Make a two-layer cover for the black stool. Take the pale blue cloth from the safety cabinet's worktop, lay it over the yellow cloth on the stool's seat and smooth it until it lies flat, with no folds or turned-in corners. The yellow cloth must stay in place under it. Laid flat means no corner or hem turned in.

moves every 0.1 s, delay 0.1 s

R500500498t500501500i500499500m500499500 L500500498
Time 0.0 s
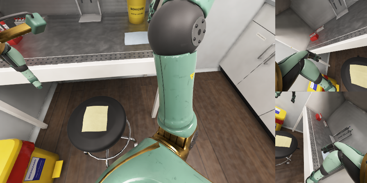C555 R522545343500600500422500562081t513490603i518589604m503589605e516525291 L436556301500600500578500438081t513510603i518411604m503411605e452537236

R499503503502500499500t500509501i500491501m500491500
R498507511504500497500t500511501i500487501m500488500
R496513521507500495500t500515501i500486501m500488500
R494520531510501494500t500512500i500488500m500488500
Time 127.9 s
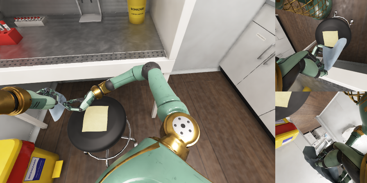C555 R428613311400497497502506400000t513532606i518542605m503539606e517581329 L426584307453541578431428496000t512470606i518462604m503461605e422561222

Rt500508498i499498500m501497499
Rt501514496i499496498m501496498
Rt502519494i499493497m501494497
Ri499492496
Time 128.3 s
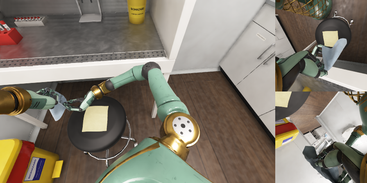C555 R428613311400497497502506400000t513534605i518543605m504539606e517581329 L426584307453541578431428496000t512470606i518462604m503461605e422561222

hold
hold
hold
hold
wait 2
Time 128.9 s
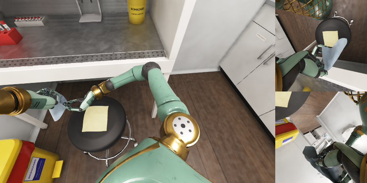C555 R428613311400497497502506400000t513534605i518543605m504539606e517581329 L426584307453541578431428496000t512470606i518462604m503461605e422561222

hold
hold
hold
hold
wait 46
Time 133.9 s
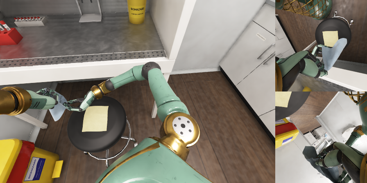C555 R428613311400497497502506400000t513534605i518543605m504539606e517581329 L426584307453541578431428496000t512470606i518462604m503461605e422561222

hold
hold
hold
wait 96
R500503502504502499500 L499504497500501500500
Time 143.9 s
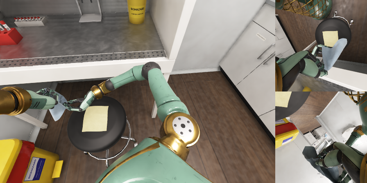C555 R428613311400497497502506400000t513534605i518543605m504539606e517581329 L426584307453541578431428496000t512470606i518462604m503461605e422561222

R499506505508504498500 L497509495
R498509508512505497500 L496513493500501501500
R497511511515505497500 L495516492500502501500
R496511512516506496500e493492499 L495519492500503501500
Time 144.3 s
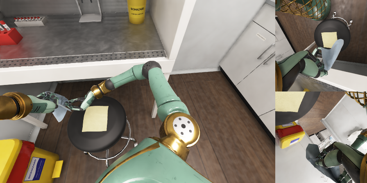C555 R427617315400500504496523403000t513534605i518543605m504539606e517579329 L425590305454541579432427498000t512470606i518462604m503461605e420564220

R496511512516506495500e492491498 L496520492500503501500
R495509512516506494500e491492498 L497521491499502501500
R494509512516505494500e489492497 L498522492499502501500
R493509512516504494500e486490495 L498524493500502501500
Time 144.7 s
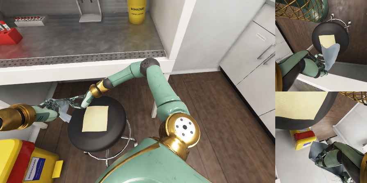C555 R424622322401505512491546412000t513534605i518543605m504539606e514576328 L423599302457541580433426501000t512470606i518462604m503461605e418569216

R492508512516504493500e483488493 L498525494500503501500
R492507511516504492500e483490493 L498526494500503501500
R494506510515504491500e483489492 L497527494500502501500
R495505509515503490500e479486489 L496528495500502501500
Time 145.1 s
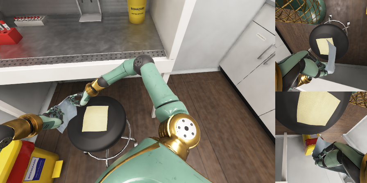C555 R421625327403513520494566425000t513535605i518543605m504539606e508570326 L422610300459540582434425504000t512470606i518462604m503461605e417574214

R495504508515502490500e476483485 L496530497500503501500
R494504508514501490500 L496531498500503502500
R494505507514501489500 L495530499500502502500
R495508506513501488500 L495528500500502501500
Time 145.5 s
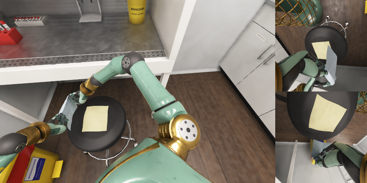C555 R418628331406523525504581442000t513535605i518543605m504539606e498563319 L420624300461539584436423506000t512470605i518462604m503461605e416581213

R496510505512500488500 L496524501500503501500
R497509503510500490500 L497518501
R498507502507500493500 L498512500499501501500
L500506499
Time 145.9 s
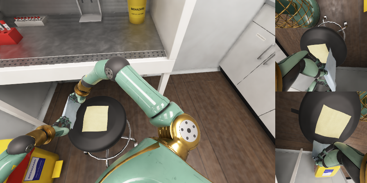C555 R417632334410532529517588455000t513535605i518543605m504539606e489562310 L418632301464539585437423508000t512470605i518462604m503461605e417585215

R501501500 L501502498
R502500500500501499500 L501500498500500500500
hold
hold
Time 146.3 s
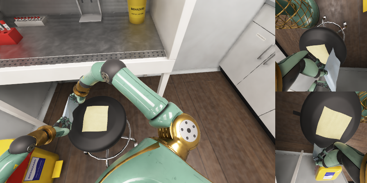C555 R416633334410533530518588455000t513535605i518543605m504539606e488562309 L418633301464538585438422509000t512470605i518462604m503461605e417586215

hold
L502499498
hold
hold
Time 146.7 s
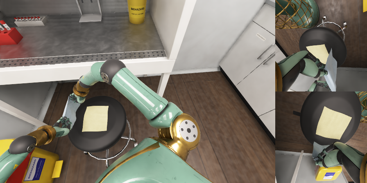C555 R416633334410533530518588455000t513535605i518543605m504539606e488562309 L418633301464538585438422509000t512470605i518462604m503461605e417586215

hold
hold
hold
hold
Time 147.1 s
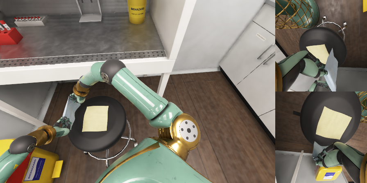C555 R416633334410533530518588455000t513535605i518543605m504539606e488562309 L418633301464538585438422509000t512470605i518462604m503461605e417586215

hold
hold
hold
hold
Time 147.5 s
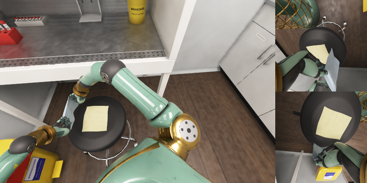C555 R416632334410533530518588455000t513535605i518543605m504539606e488562309 L418633301464538585438422509000t512470605i518462604m503461605e417586215

hold
hold
hold
hold
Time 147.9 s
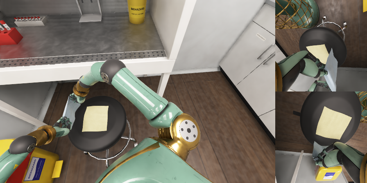C555 R416633334410533530518588455000t513535605i518543605m504539606e488562309 L418633301464538585438422509000t512470605i518462604m503461605e417586215

hold
hold
hold
hold
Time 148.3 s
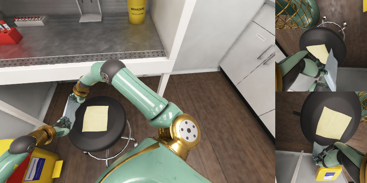C555 R416633334410533530518588455000t513535605i518543605m504539606e488562309 L418633301464538585438422509000t512470605i518462604m503461605e417586215

hold
hold
hold
hold
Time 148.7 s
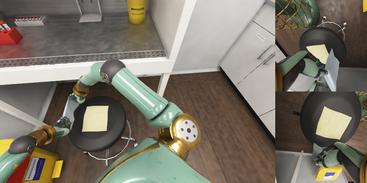C555 R416633334410533530518588455000t513535605i518543605m504539606e488562309 L418633301464538585438422509000t512470605i518462604m503461605e417586215

hold
hold
hold
hold
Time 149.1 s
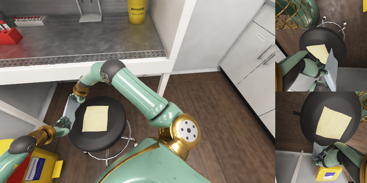C555 R416633334410533530518588455000t513535605i518543605m504539606e488562309 L418633301464538585438422509000t512470605i518462604m503461605e417586215

hold
hold
hold
hold
hold
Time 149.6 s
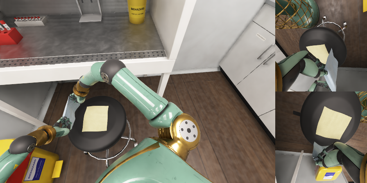C555 R416633334410533530518588455000t513535605i518543605m504539606e488562309 L418633301464538585438422509000t512470605i518462604m503461605e417586215

hold
hold
hold
hold
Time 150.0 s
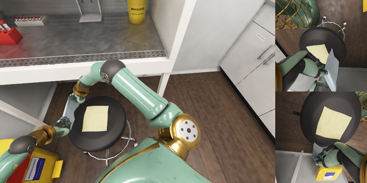C555 R416633334410533530518588455000t513535605i518543605m504539606e488562309 L418633301464538585438422509000t512470605i518462604m503461605e417586215

hold
hold
hold
hold
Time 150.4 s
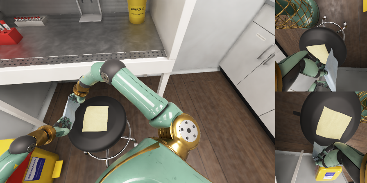C555 R416633334410533530518588455000t513535605i518543605m504539606e488562309 L418633301464538585438422509000t512470605i518462604m503461605e417586215

hold
hold
hold
hold
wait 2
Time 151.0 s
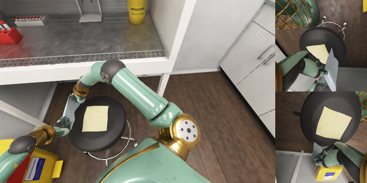C555 R416633334410533530518588455000t513535605i518543605m504539606e488562309 L418633301464538585438422509000t512470605i518462604m503461605e417586215

hold
hold
hold
hold
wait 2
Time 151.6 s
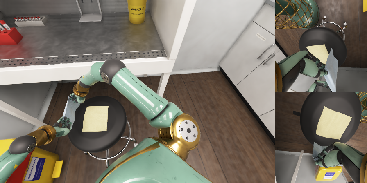C555 R416633334410533530518588455000t513535605i518543605m504539606e488562309 L418633301464538585438422509000t512470605i518462604m503461605e417586215

hold
hold
hold
hold
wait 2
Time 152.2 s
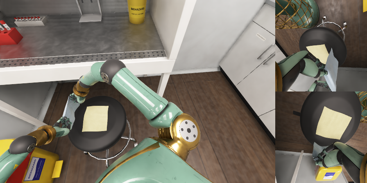C555 R416633334410533530518588455000t513535605i518543605m504539606e488562309 L418633301464538585438422509000t512470605i518462604m503461605e417586215

hold
hold
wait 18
R503508500499500501500 L502506498
R504516500 L503514498
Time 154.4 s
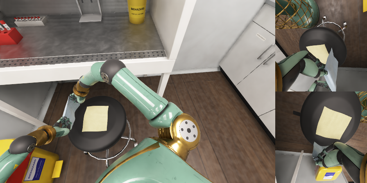C555 R416634334410533529518588455000t513535605i518543605m504539606e488563310 L418634301464538585438422509000t512470605i518462604m503461605e417586215

R507520500501498500500 L507518498500502502500
R511520500503497499500 L511518498499505505500
R517517500504495498500 L516516497498507506500
R521513500505494497500 L521512497498509507500
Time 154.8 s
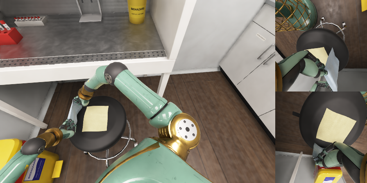C555 R420642334409533526521589459000t513535605i518543605m504539606e490567313 L422642301468538587443419514000t512470605i518462604m503461605e419589216

R523510500505494497500 L523509497498509508500
R524509500504494497500 L524508498498508507500
R524509500504495497500 L524508498498508506500
R523509500504495498500 L523508498498508506500
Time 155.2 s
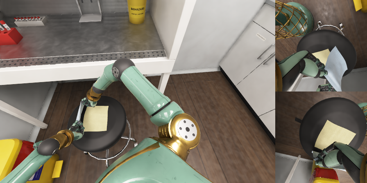C555 R429646334409536521528591468000t513535605i518543605m504539606e495567318 L432646301475537590454414523000t512469605i518462604m503461605e420591219

R522510499504494498500 L522509499498508506500
R522511500504494497500 L522510499499508506500
R521512500504494497500 L521512499499509507500
R520513500504494497500 L521513499498509507500
